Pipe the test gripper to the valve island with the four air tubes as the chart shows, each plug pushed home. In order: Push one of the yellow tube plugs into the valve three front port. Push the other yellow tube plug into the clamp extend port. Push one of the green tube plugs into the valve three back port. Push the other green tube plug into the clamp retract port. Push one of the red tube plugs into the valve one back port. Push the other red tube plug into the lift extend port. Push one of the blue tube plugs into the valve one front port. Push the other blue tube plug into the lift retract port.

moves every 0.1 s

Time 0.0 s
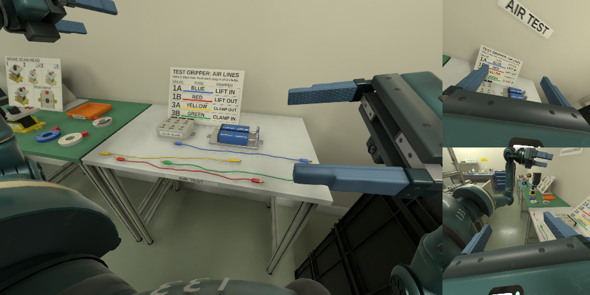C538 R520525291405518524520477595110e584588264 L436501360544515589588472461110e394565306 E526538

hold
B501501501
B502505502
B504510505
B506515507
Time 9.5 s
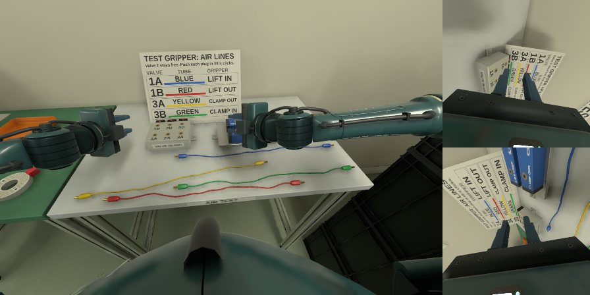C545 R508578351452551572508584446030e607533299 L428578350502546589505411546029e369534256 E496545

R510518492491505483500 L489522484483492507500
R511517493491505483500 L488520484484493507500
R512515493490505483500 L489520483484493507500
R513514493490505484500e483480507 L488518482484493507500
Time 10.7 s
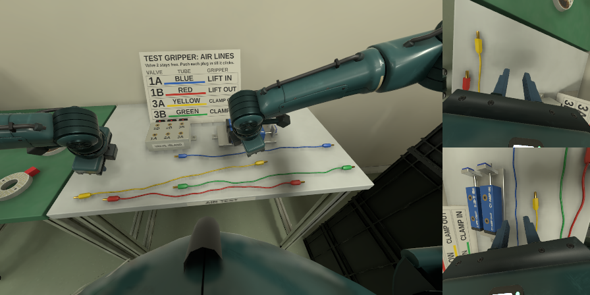C545 R523594343522588542533533412030e581516310 L412595327458586530497466594029e376525268 E496545

R509508496490509486500 L486506483486489508500
R509508496490509485500 L486506482485489508500
R511508495491508485500 L487506478485491508500
R513507494492507484500 L487506475486492508500
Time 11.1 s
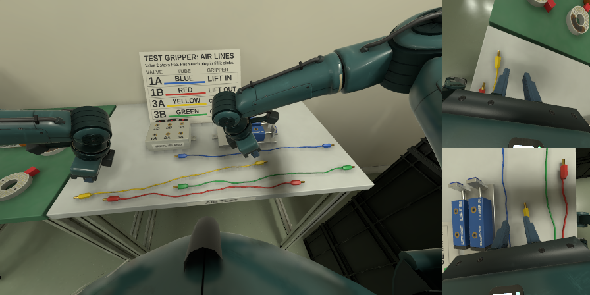C545 R528597341546585525527513405030e570518313 L406598318445583504486486598029e380524273 E496545

R513506493493506486500 L488505477487494508500e506498508
R511505494494504488500 L490504481489495507500
R508504496496503491500 L493502486492496505500
R506503497497502494500 L495501490494497503500
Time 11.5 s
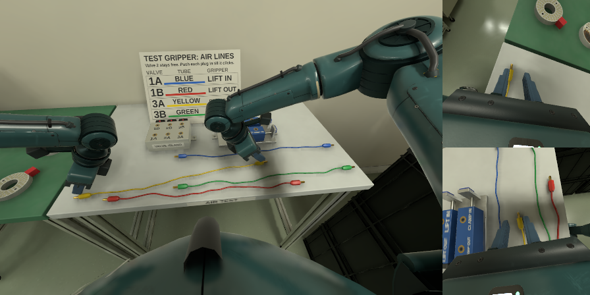C545 R532599338561578515522501402030e563521315 L402599311438578488479498598029e381524276 E496545

R503501499498501496500 L497501494
L499501498499500501500
L500500500
hold
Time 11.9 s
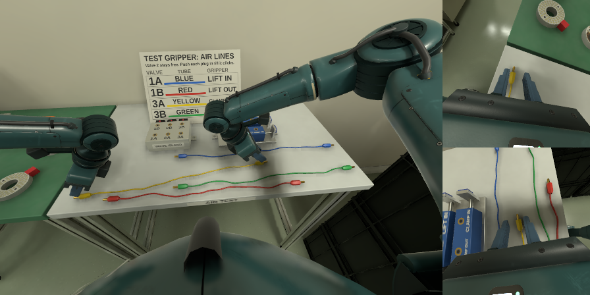C545 R533599338563576514522500402030e562522315 L401599310437576486479500598029e382524276 E496545

hold
hold
R501503500 L500503499
R501507499e500500500 L500506499500499500500
R501513499500499500500e498504501 L501510498
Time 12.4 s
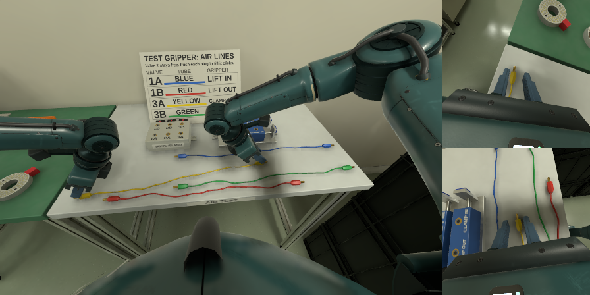C545 R533601338563576514522500402030e562522315 L402601309437576486478500598029e382525277 E496545

R501517499e498508502 L501513498
R501517499e498509502 L501514498
R501514500 L500512498500499500500
R500509500 L500509499
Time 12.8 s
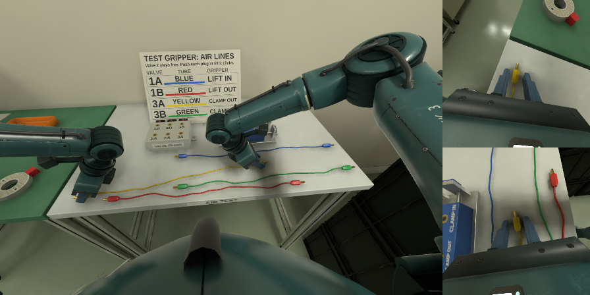C545 R533608338563576514523500403030e561525316 L402607308437576485477500597029e382527278 E496545

R500505500 L500506500
R500503500
hold
hold
R500503500500499501470 L500500500500500500471
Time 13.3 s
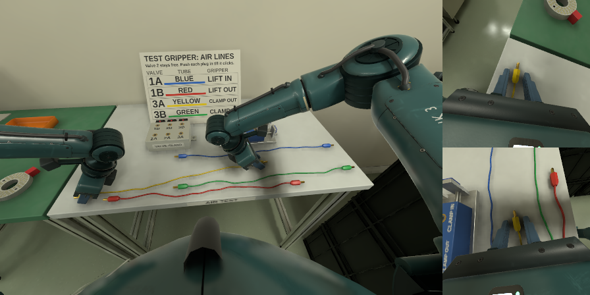C545 R533608338563576514522500403030e560526316 L402608309437576485477500597029e383528279 E496545

hold
hold
hold
hold
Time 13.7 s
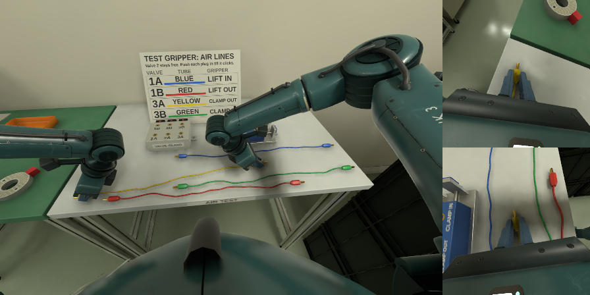C545 R533608337563576514523499403013e561526316 L402608308437576485477500597013e383528279 E496545

R501502502501500501500
hold
hold
R500500502501502501500 L501497501500500499500
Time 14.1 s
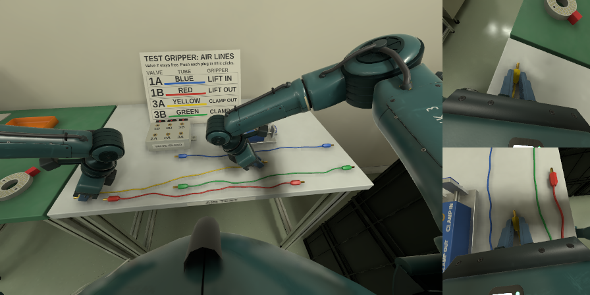C545 R533608338563577514523499403013e561526316 L402608308437576485477500597013e383528279 E496545

R500496503500504502500 L502494502501499498500
R500488502500507503500 L503489502501498497500
R499481501500510505500 L504483502501496496500
R499477501500513506500 L506479502501495494500
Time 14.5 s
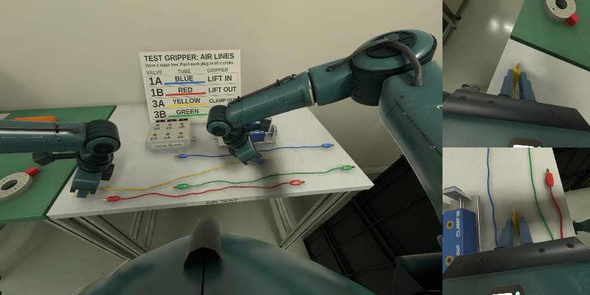C545 R533604338560580508513501401013e564524316 L403603309441579485474500597013e381526277 E496545

R499475502499515506500 L507477503502495494500
R498473503500515508500 L508475505502495493500
R497472504501514509500e513487495 L510474509503495492500
R496472508501512511500e514486494 L514473514504494490500
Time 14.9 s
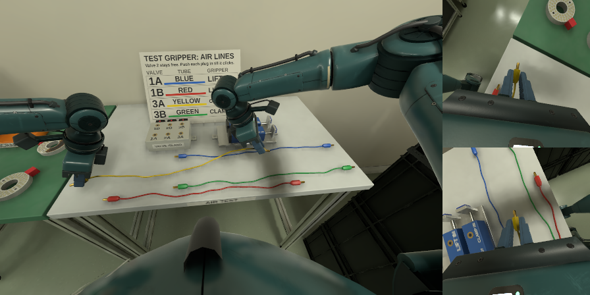C545 R532592340551586496491501400013e569519314 L407592312451586483467499594013e379523273 E496545

R495472511501510513500e515488494 L517472519505493488500
R495472513503509515500 L520472524506492486500
R493470515504509516500 L523471527507492485500
R493472516504507516500 L524472528507493485500
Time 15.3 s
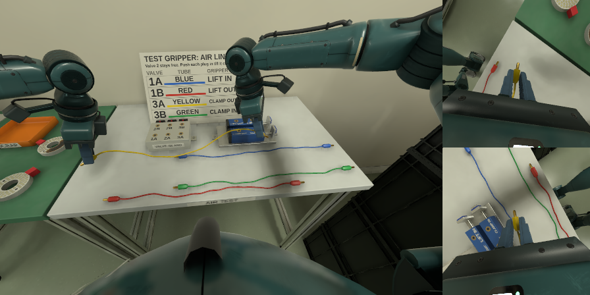C545 R529580345531595493476501403013e576515311 L415580321471595487456499590013e380519273 E496545

R493475517504506517500 L525474529508494484500e506492504
R493481516504504517500 L526481528508496484500e506494505
R492487515504502517500 L528486527508498484500
R492493514504499518500 L530493526508500484500
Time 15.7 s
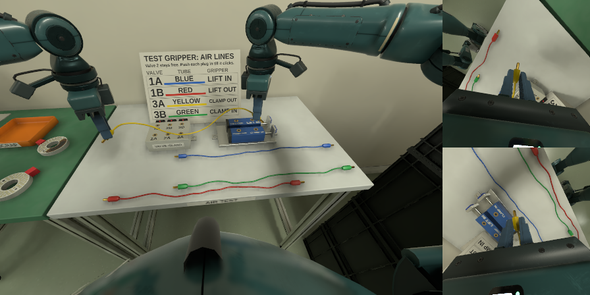C545 R526571352505600498470500405013e584515309 L427571333495600497450500587013e383517276 E496545

R492498514505498518500 L531497526509502483500
R492499513505497518500e519509494 L532499526509503483500
R491499513505497518500 L532498525509503483500
R492498514506497518500 L531498525509503484500
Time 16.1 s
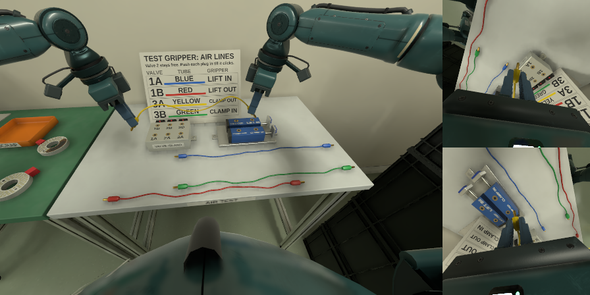C545 R522570358478598504474499404013e591519306 L440570345520598509454501589013e385521279 E496545

R492499513505497518500 L531498525509502483500e503509507
R492501512505497518500 L530500524509502483500
R493503512505497517500 L528502522509503484500
R494509510504497516500 L524508519508503485500
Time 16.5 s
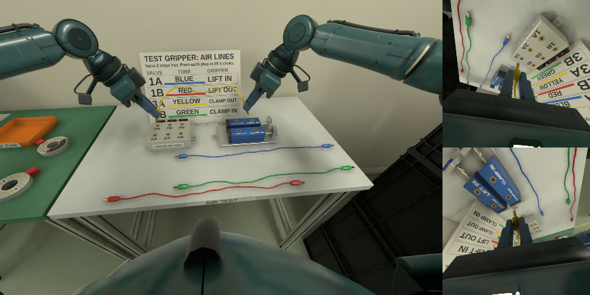C545 R519571363453588510478499402013e598527305 L454571355543588520458501591013e386526283 E496545

R495515509504497516500 L520515516508503485500
R497522507503498516500 L516522513507502486500
R497526505503498515500 L513525510506502486500
R498525504503498513500 L511524508505502487500
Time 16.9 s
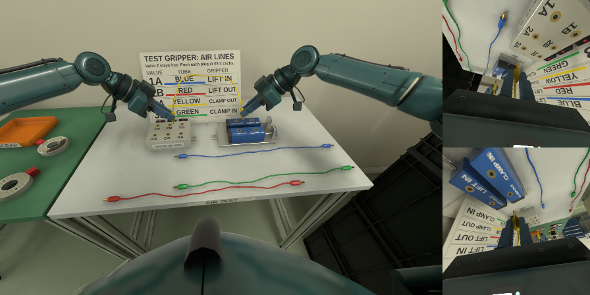C545 R517580366434574512482499402013e602540303 L462579361562574526461500592013e386537284 E496545

R498521503502498511500e504520496 L509520507505502490500e499519500
R499515502502498508500 L506515505504501493500
R499509502501499505500 L504509503502501496500
R499504501 L502504501
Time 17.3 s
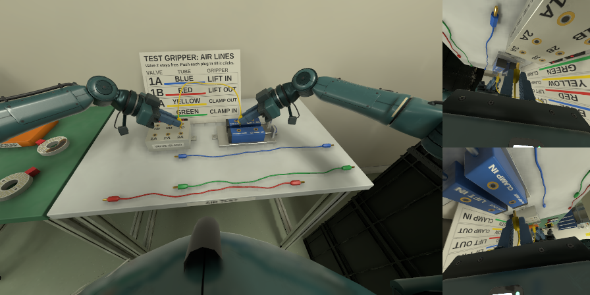C545 R517586368425565512484500401013e604546301 L465586363571565528464500593013e386544284 E496545

L501501500500500499500
R500500499
hold
hold
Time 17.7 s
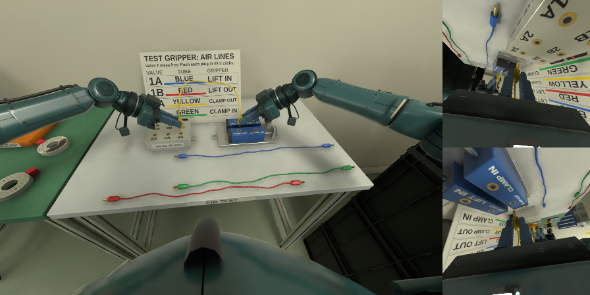C545 R517587367424564512484500401013e604547301 L465586363571564528464500593013e386544284 E496545

hold
hold
hold
hold
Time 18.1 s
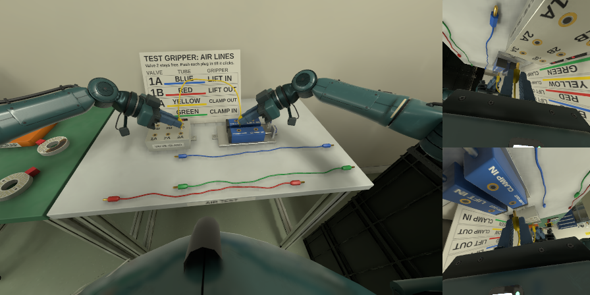C545 R517587367424564512484500401013e604547301 L465586363571564528464500593013e386544284 E496545

hold
hold
hold
R500501500 L499501500
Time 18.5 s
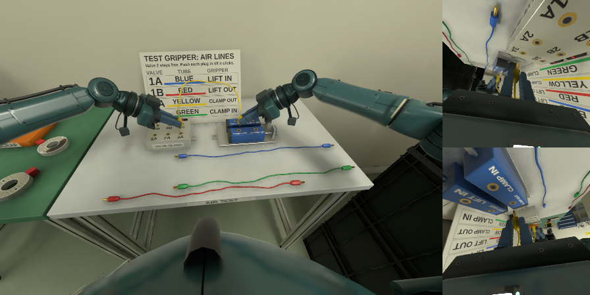C545 R517587367424564512484500401013e604547301 L465586363571564528464500593013e386544284 E496545

R499505500 L497507502
R499509500 L494512503
R499510500 L495512502
R500508500 L498508500
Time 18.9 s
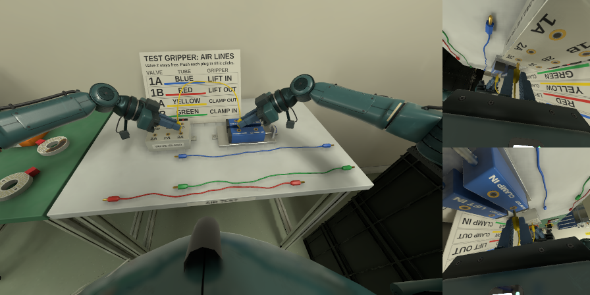C545 R516590367424564512485500401013e603548301 L463591364571564528464500593013e386546284 E496545

R500506500 L500506500
R500505500 L500505500
R500504500 L500505500
R500503500 L500504500
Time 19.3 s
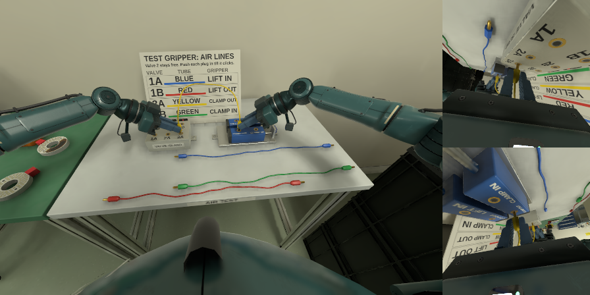C545 R516592367424564512484500401013e603549301 L463593364571564528464500593013e386548284 E496545

R500502500
hold
hold
hold
R500502500 L499502500
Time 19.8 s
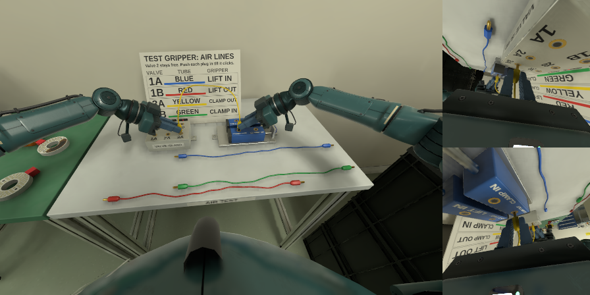C545 R516592368424564512484500401013e603550302 L463593364571564528464500593013e386548284 E496545

R500505499 L499505500
R500509499 L499509499
R501513499 L499513499
R501515499 L498514499
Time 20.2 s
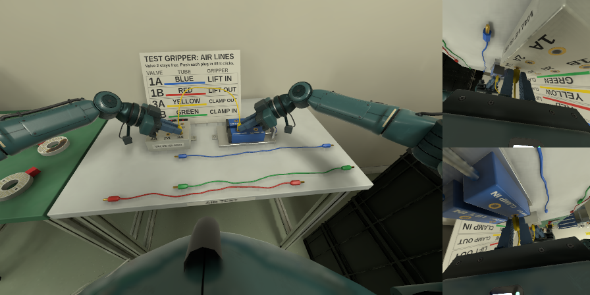C545 R516594368423563513484501401013e603551302 L463595364572563529463499593013e386549284 E496545

R501516498 L498516498
R502518498 L498518498
R502517498
L498514498
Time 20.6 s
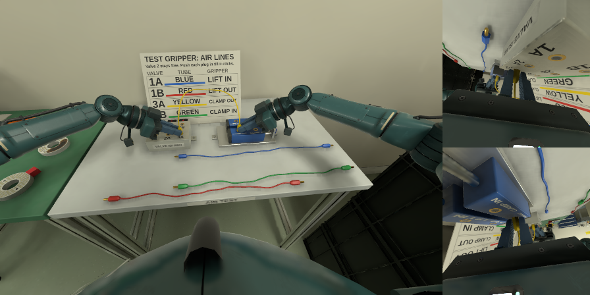C545 R516595368423562513484501401013e603553302 L463596364573562530463499593013e386551284 E496545

R502515498498499497500
hold
hold
hold
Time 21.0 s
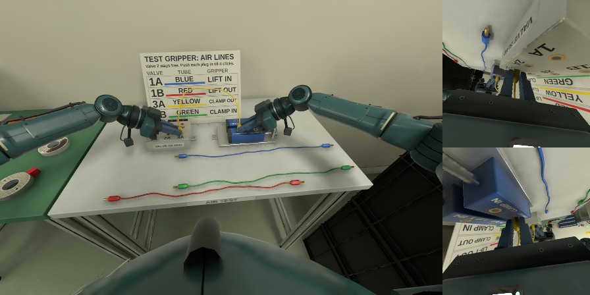C545 R516595368423562513484501401013e603553302 L463596364573562530463499593013e386551284 E496545

R501508499 L499508499
R500502499498499497516 L499503499497501503516
R500501499 L499502499
L500498500
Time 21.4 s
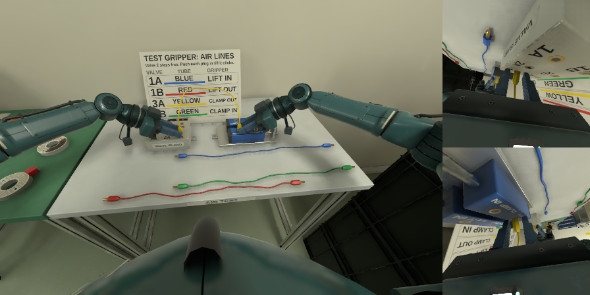C545 R516595367424564512485500401029e603552301 L463596363572564528464500593029e386550283 E496545

hold
hold
R503497500e501494500 L499497499e498495499
R505494499 L496494498e497493498
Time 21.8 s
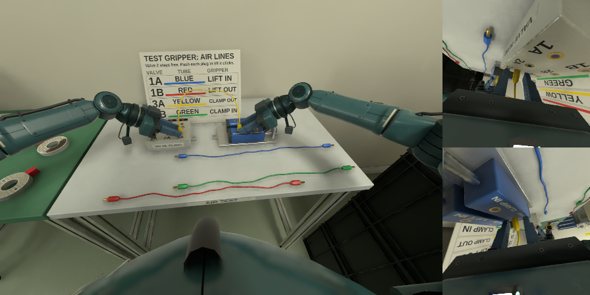C545 R517595367424564512485500401029e603551301 L462595363571564527464500593029e386549283 E496545

R510488499 L491489497
R514485497500500499500 L488485495
R519481497500500497500 L489480493500500502500
R522478496499499495500 L492478491499501505500
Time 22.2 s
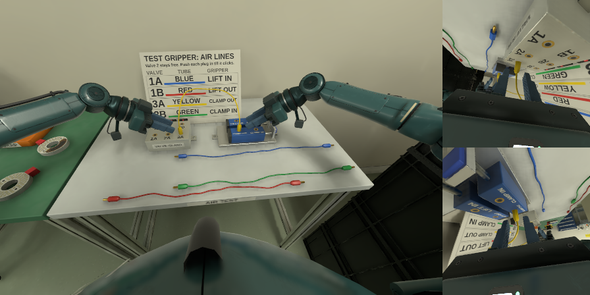C545 R524587366426566512485500401029e607547299 L458588361570566527464499593029e383546280 E496545

R526478496498498491500 L500478491497502509500
R527479495498498487500 L508479491495502512500
R529480494498498485500 L513480491494503515500
R530480494498497483500e501475498 L515480490494503517500e518469517
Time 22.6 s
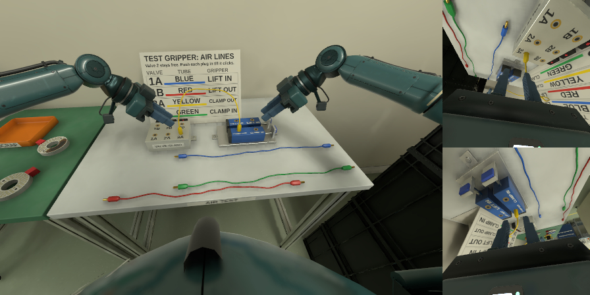C545 R536578364440580507488500401029e610539297 L461579357556580520467500595029e385536283 E496545

R531483494498497482500 L515482489494503517500e521469517
R531486492498498482500 L514486487494503517500e522472515
R532493490498498482500 L511493485495503517500
R533499488499497481500 L508499483495503517500
